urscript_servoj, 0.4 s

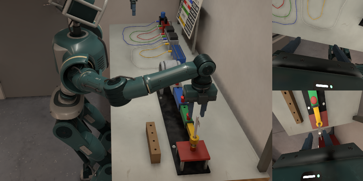R joints 122 58 -107 63 -80 107 94, 492 -486 279, 0 0 -100, 100 -1 0, 34. L joints 9 129 0 93 129 -98 3, 334 472 345, 0 0 -100, 0 -100 0, 110. Torso joints 379. Base. Camera 194 -1242 943, 8 81 -58, 100 -9 0
servoj([2.1376, 1.0171, -1.8725, 1.0966, -1.3999, 1.8659, 1.6358]) # right
rq_move(176) # right
servoj([0.1627, 2.2527, 0.0066, 1.6241, 2.2598, -1.7038, 0.0478]) # left
rq_move(0) # left
set_torso([0.379])
set_base([0.000, 0.000, 0.0000])

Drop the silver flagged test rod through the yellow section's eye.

servoj([2.3247, 1.2254, -1.8915, 1.4074, -1.3927, 1.9966, 1.7550]) # right
servoj([0.1609, 2.2532, 0.0079, 1.6200, 2.2607, -1.7057, 0.0455]) # left
set_torso([0.378])
